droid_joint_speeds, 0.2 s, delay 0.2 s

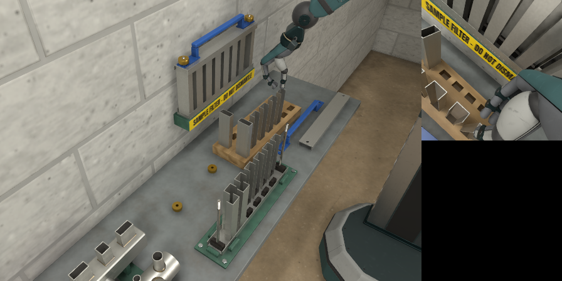R joints 71 45 90 25 20, 282 -555 192, 11 32 -94, 5 -95 -31, 11, tips 15 23 125, 21 49 123, 4 50 121. Torso joints 803. Base. Camera 1209 -151 844, -60 -43 -67, -58 81 0

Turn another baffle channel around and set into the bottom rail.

[0.02, -0.02, 0.02, -0.01, -0.02, 0.89, 0.000, 0.000, 0.000, 0.000, 0.000, 0.000, 0.000, 0.000, 0.000, 0.000, 0.002, 0.000, 0.00]
